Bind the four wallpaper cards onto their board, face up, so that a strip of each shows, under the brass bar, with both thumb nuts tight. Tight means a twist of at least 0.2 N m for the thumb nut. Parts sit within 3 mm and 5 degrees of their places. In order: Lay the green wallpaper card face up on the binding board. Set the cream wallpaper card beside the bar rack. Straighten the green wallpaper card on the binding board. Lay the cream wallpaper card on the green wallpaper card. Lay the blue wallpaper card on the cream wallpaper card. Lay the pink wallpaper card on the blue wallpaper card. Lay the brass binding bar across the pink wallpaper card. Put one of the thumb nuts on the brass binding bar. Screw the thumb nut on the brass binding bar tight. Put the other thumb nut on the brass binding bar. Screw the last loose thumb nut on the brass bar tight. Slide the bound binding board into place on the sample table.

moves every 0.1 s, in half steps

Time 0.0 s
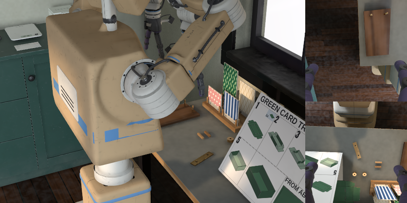C527 R527672617500600500458500591126t500426646i500574647e544597566 L498688721500600500542499409126t500575646i500426647e449593709

R499498496 L497496497
B499500497
B495499490
B490498480
L498496494 B485497469
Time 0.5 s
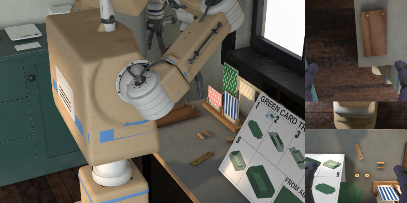C527 R526672613500600500462500592126t500426646i500574647e542597563 L501688718500600499539499408126t500575646i500426647e451593708

B480497458
B474497448
B470496441
B467496434
B465496428
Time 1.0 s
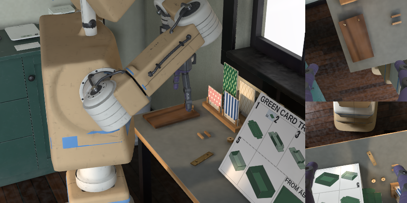C527 R518672593500600500481500598126t500426646i500574647e525597542 L515688700500600499519499402126t500575646i500426647e463593702

B461495421
B460495418
B459495416
B458496414
R497498500 B458495416
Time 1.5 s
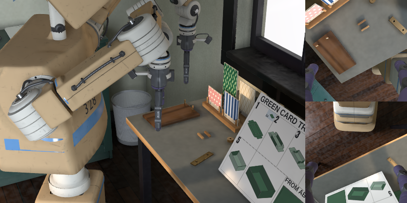C527 R500672567500600500511500599126t500426646i500574647e492597517 L529688671500600499489499401126t500575646i500426647e479593688

B460495419
B462495423
B464496426
B468496435
B471496441
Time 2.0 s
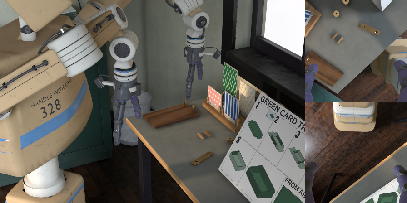C527 R479672550500600500536500593126t500426646i500574647e456597504 L533688643500600499464499407126t500575646i500426647e490593671

B475497450
B480497459
B485498471
B490499481
B496499491
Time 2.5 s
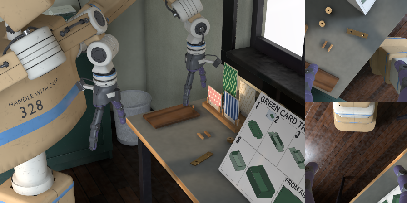C527 R468672545500600500547500588126t500426646i500574647e438597501 L532688630500600499453499412126t500575646i500426647e494593662

hold
hold
hold
hold
hold
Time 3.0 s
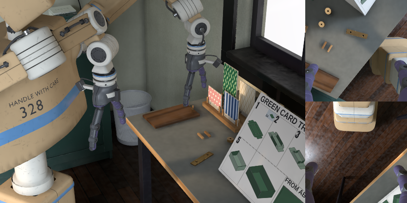C527 R468672544500600500547500588126t500426646i500574647e437597500 L532688630500600499453499412126t500575646i500426647e494593662

hold
hold
L513498528502500499500t500489500i500511500
L532498559503498495500t500488500i500512500
L545500585504484486500t500490500i500510500
L547502596508466478500t500495501i500509502
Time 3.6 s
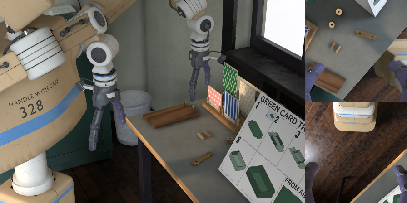C527 R468672544500600500547500588126t500426646i500574647e437597500 L539688640504600501457502410109t500563646i500438647e493595666

L545504603508448469500t500501500i500502500
L542508606506436464500t500501499i500500499
L541512604502432459500t500500499i500500499
L542516606499432456500t500487502i500519501e473558564
L542518609497436453500t500499500i500499500
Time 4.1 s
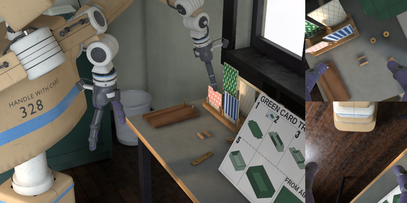C527 R468672544500600500547500588126t500426646i500574647e437597500 L551691668530594512511509401098t500559647i500445647e486604681

L540524610494442453500
L538530607500460453500
L535536604509478455500
L530544603518492453500
L524552603523498449500
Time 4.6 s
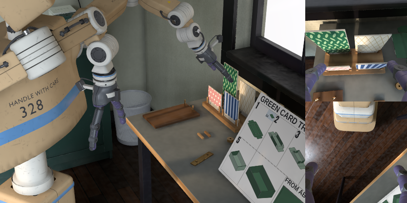C527 R468672544500600500547500588126t500426646i500574647e437597500 L563701695559576526542499409105t500561646i500440647e477617693

L516560594526500444500
L511566585525500442500
L504562567519500455500
L501552544514500473500
L500528518
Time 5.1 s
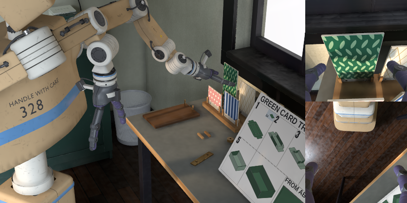C527 R468672545500600500547500588126t500426646i500574647e437597500 L567716715582544537541499409105t500561646i500440647e479635694

L498508504
L497496500
hold
hold
hold
L496494498
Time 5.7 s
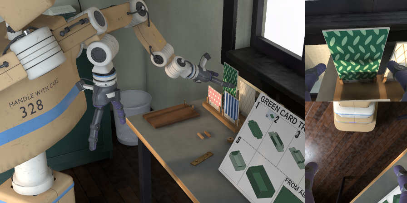C527 R468672544500600500547500588126t500426646i500574647e437597500 L567718716583542537541499409105t500561646i500440647e479638694

L496492498
hold
hold
hold
L510502502
L521508506
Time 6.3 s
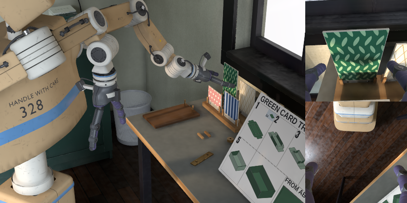C527 R468672544500600500547500588126t500426646i500574647e437597500 L568717716583542537541499409105t500561646i500440647e479638694

L526510509
L522508510
L514504507
L508502504
hold
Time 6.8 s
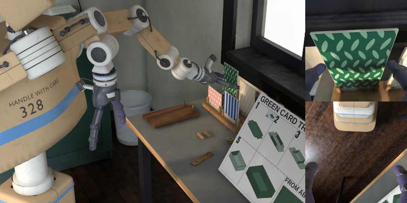C527 R468672544500600500547500588126t500426646i500574647e437597500 L574721718583542537541499409105t500561646i500440647e479645693

hold
hold
hold
hold
hold
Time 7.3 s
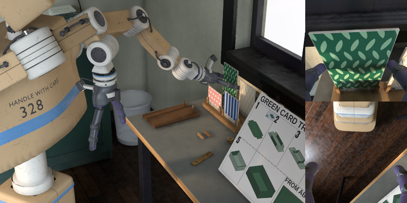C527 R468672544500600500547500588126t500426646i500574647e437597500 L574721718583542537541499409105t500561646i500440647e479646693

L496494498
hold
hold
hold
Lt500495500i500504500
L497496500499500498500
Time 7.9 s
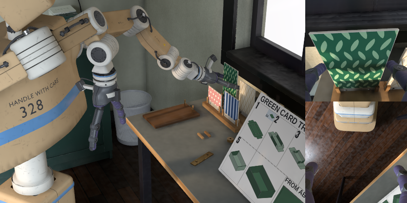C527 R468672544500600500547500588126t500426646i500574647e437597500 L574720718583542537541499409101t500559646i500441647e479645693

Li500504500
Lt500499500i500504500
Li500505501
Lt500490501i500516501
Lt500482501i500527500
Lt500480501i500530499
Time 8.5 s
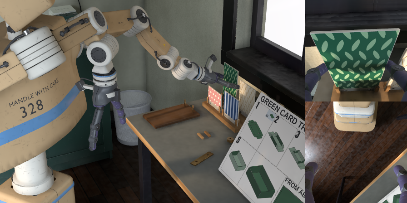C527 R468672544500600500547500588126t500426646i500574647e437597500 L574721718583542537541498409095t500557646i500445647e479645693

Lt500478500i500531498
L497494497
L497490497
L496486498
L497486500
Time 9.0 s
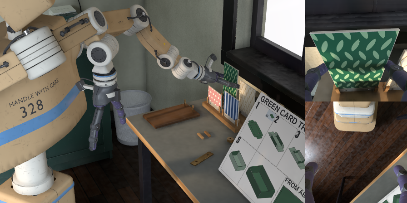C527 R468672544500600500547500588126t500426646i500574647e437597500 L574719718583542537541498409094t500556646i500445647e479644693

hold
hold
L496496498
hold
L496494498
L497482500
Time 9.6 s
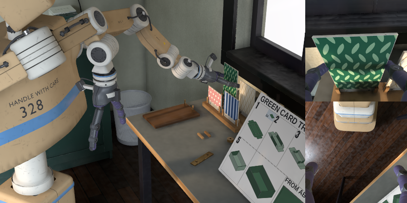C527 R468672544500600500547500588126t500426646i500574647e437597500 L574719718583542537541498409094t500556646i500445647e479644693

L497470500
L496454498
L494440500
L492422499
L484412500494498500500
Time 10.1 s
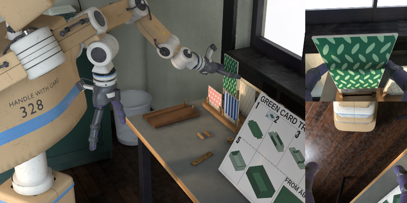C527 R468672544500600500547500588126t500426646i500574647e437597500 L573707718583542537541498409094t500556646i500445647e479632694

L461408504476488494500
L440414506455476491500
L431434508436466489500
L431458508421458491500
L434480503418452493500
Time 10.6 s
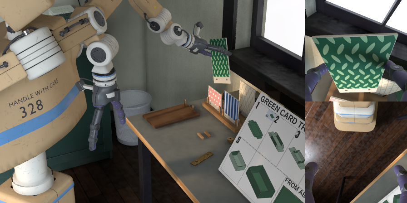C527 R468672544500600500547500588126t500426646i500574647e437597500 L562690719579549536556466424094t500556646i500445647e470607693

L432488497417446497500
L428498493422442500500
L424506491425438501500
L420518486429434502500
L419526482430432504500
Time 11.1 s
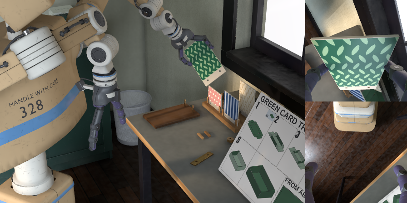C527 R468672544500600500547500588126t500426646i500574647e437597500 L541691717562573529575434506094t500556646i500445647e459599693

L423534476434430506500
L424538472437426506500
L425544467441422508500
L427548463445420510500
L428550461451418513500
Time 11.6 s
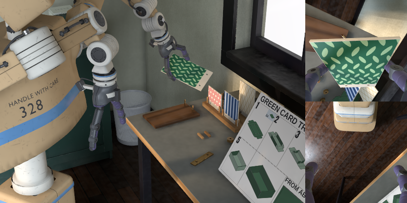C527 R468672544500600500547500588126t500426646i500574647e437597500 L522703709541589520547461579094t500556646i500445647e453600695

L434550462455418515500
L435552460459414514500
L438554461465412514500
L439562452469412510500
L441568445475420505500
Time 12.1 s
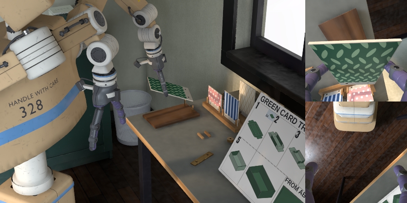C527 R468672544500600500547500588126t500426646i500574647e437597500 L506718699519598510477495597094t500556646i500445647e456606698

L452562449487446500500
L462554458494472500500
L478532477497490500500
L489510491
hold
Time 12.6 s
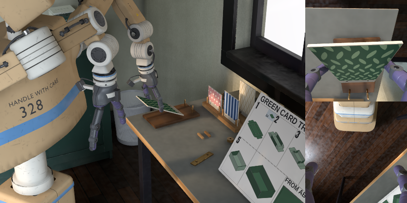C527 R468672544500600500547500588126t500426646i500574647e437597500 L499729691517598508452501588094t500556646i500446647e459613699

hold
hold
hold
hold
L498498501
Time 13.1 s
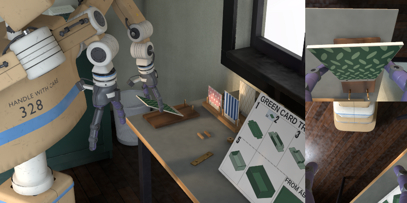C527 R468672544500600500547500588126t500426646i500574647e437597500 L499729691517598508453501588094t500556646i500446647e459613699

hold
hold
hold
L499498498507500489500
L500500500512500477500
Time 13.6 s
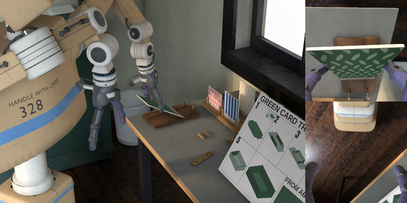C527 R468672544500600500547500588126t500426646i500574647e437597500 L499729691519598509453501588094t500556646i500446647e459613699

L500502500515500471500
L499502498515500471500
L500502497515500471500
L503502500514500473500
L519512513514500473500
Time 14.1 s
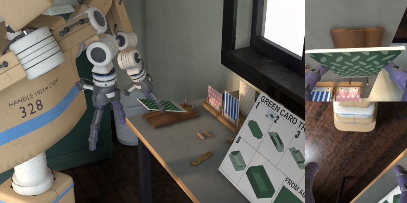C527 R468672544500600500547500588126t500426646i500574647e437597500 L500730691542588521453501588093t500555646i500446647e457616701

L535522523514500473500
L538522526512500480500
L531514518508500485500
L520508512505500490500
L511504507
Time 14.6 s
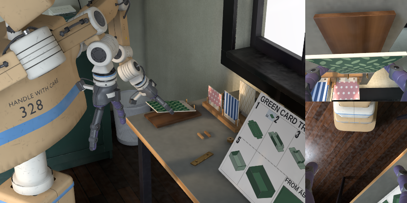C527 R468672544500600500547500588126t500426646i500574647e437597500 L509735697555579528453501588093t500555646i500446647e464627701

L505500503
L504500502502500499500
L501500502
L497500500
L494500500
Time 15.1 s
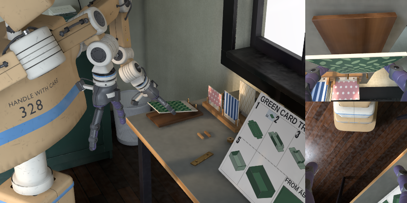C527 R468672544500600500547500588126t500426646i500574647e437597500 L510736697555578529453501588094t500555646i500446647e465628700

L493500498
L496500495
L498500494
L502500496
L502500499
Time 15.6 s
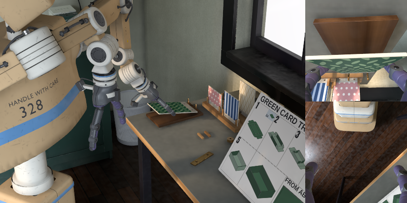C527 R468672544500600500547500588126t500426646i500574647e437597500 L510737697555578529453501588093t500555646i500446647e466629700

L501500502
L497500503
L495500504
L494500502e512502495
L493500498e515502496
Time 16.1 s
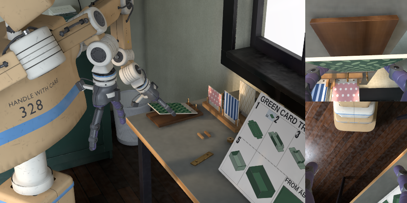C527 R468672544500600500547500588126t500426646i500574647e437597500 L510738698556578529453501588093t500555646i500446647e467629700

L493500495e512504495
L498500494
L498502494
L500500497
L502500499
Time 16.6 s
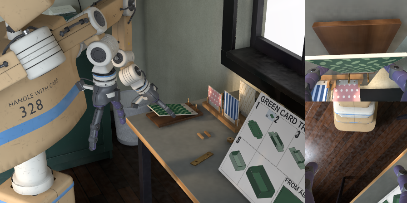C527 R468672544500600500547500588126t500426646i500574647e437597500 L510739697555578529453501588093t500555646i500446647e469630699

L500498500
L497498503
hold
hold
hold
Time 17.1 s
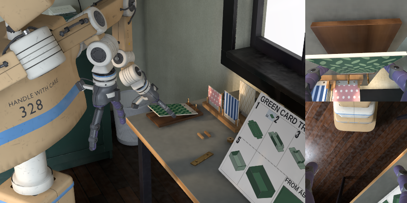C527 R468672544500600500547500588126t500426646i500574647e437597500 L510739697555578529453501588093t500555646i500446647e469631699

L499512496508500485500
L496524493515500471500
L492522494514500473500
L492506499
L491496502e497518497
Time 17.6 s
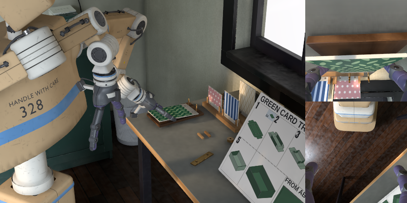C527 R468672544500600500547500588126t500426646i500574647e437597500 L510743697566567534453501588093t500555646i500446647e478648693

L493492501
L493492501502500499500
L496492498
L496492498
L497492497
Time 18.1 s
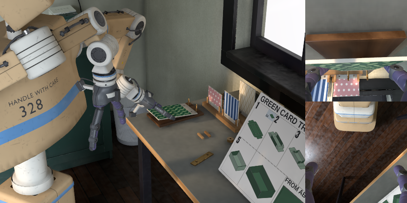C527 R468672544500600500547500588126t500426646i500574647e437597500 L509742697566566535453501588093t500555646i500446647e476648694

L499494496
L500498497500500500500
L499502498498500501500
L497504500
L497504500
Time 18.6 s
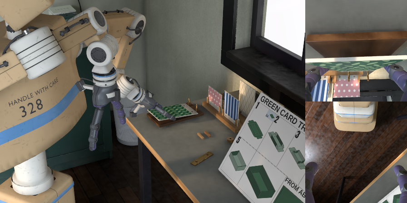C527 R468672544500600500547500588126t500426646i500574647e437597500 L510743697566567534453501588093t500555646i500446647e477647694

L497506500
hold
L496500498
hold
hold
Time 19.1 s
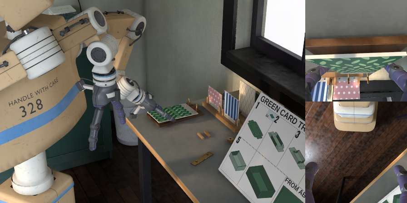C527 R468672544500600500547500588126t500426646i500574647e437597500 L510744697566567534453501588093t500555646i500446647e477648694

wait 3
L496496498
hold
hold
Lt500480500i500530498
Lt500491500i500514500
Lt500501500i500499500
Lt500502500i500498500
Lt500504500i500496500
Lt500508500i500493500
Lt500508500i500492500
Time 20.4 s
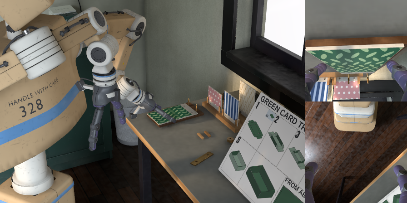C527 R468672544500600500547500588126t500426646i500574647e437597500 L510744697566567534453501588108t500563646i500439647e477648694

Lt500504500i500496500
hold
L496492498t500498500
L495486497
L508470494507506505500
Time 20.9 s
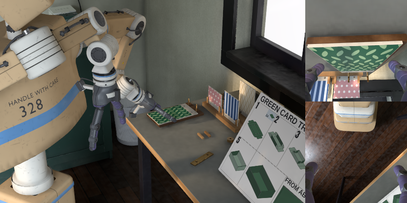C527 R468672544500600500547500588126t500426646i500574647e437597500 L509743696566567534453501589111t500564646i500437647e477648694

L532448489518516509500
L557432486534534516500
L569432486553554526500
L575438489567566530500
L575442489574568526500
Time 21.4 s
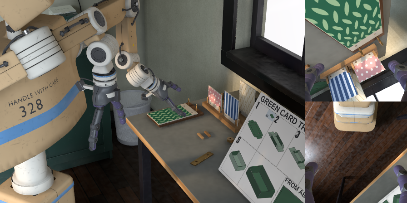C527 R468672544500600500547500588126t500426646i500574647e437597500 L526728693568564535495456590111t500564646i500437647e472632698

L573448488576566522500
L576452485579564522500
L578456487581562521500
L578458484583560521500
L576462485586556521500
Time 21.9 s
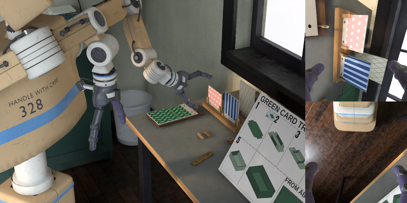C527 R468672544500600500547500588126t500426646i500574647e437597500 L546717690577552537544415528111t500564646i500437647e473631697

L573468488587554523500
L569476489589552525500
L563482488587548526500
L561488488588548530500
L556492489587546534500
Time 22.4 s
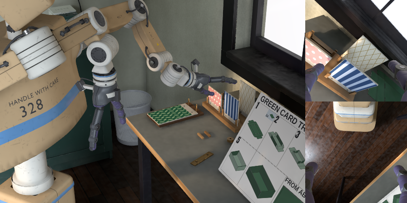C527 R468672544500600500547500588126t500426646i500574647e437597500 L564713688582542538557441442111t500564646i500437647e479638694

L553500492583544537500
L553506495583544540500
L556514498568534531500
L554522502541520518500
L541520502519510510500
